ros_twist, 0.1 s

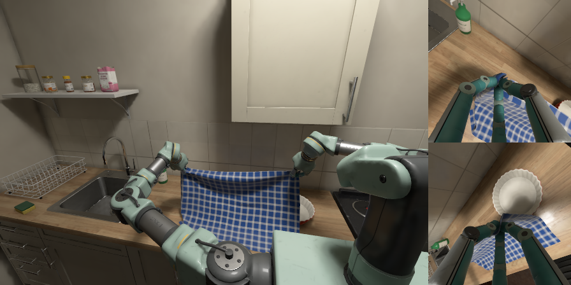R 645 1 306, 51 14 -85, -82 -22 -53, 1, tips 0 -8 148, 3 5 148, -9 6 149. L 636 566 290, 69 12 -71, 67 -46 58, 4, tips 0 7 147, 11 -6 147, -8 -7 147. Camera -209 175 786, 90 23 -37, 23 -97 -3

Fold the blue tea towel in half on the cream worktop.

right_twist: {linear: {x: -0.168, y: 0.008, z: 0.152}, angular: {x: -0.04, y: 0.21, z: 0.01}}
right_gripper: {position: 0.011}
right_thumb: {thumb_x: 0.000, thumb_y: 0.000, thumb_z: 0.000}
right_index: {index_x: 0.000, index_y: 0.000, index_z: 0.000}
right_middle: {middle_x: 0.000, middle_y: 0.000, middle_z: 0.000}
left_twist: {linear: {x: -0.161, y: 0.004, z: 0.161}, angular: {x: -0.25, y: 0.12, z: 0.03}}
left_gripper: {position: 0.002}
left_thumb: {thumb_x: 0.000, thumb_y: 0.000, thumb_z: 0.000}
left_index: {index_x: 0.000, index_y: 0.000, index_z: 0.000}
left_middle: {middle_x: 0.000, middle_y: 0.000, middle_z: 0.000}
